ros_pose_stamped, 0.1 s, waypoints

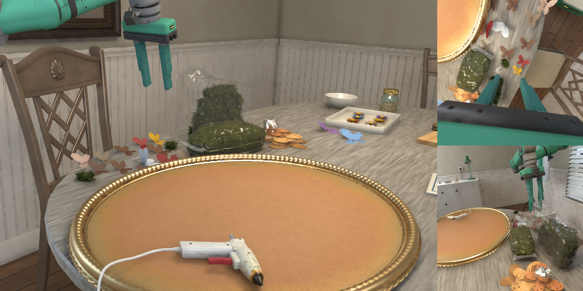R 535 -453 943, 27 6 -96, -17 98 1, 54. Camera -367 -1314 1143, 78 56 -28, 60 -80 4
pose: {position: {x: 0.5347, y: -0.4531, z: 0.9426}, orientation: {x: -0.086, y: 0.987, z: 0.018, w: 0.137}}
gripper: {position: 0.0540}

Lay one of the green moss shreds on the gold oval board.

pose: {position: {x: 0.5271, y: -0.4725, z: 0.9092}, orientation: {x: -0.103, y: 0.980, z: 0.023, w: 0.167}}
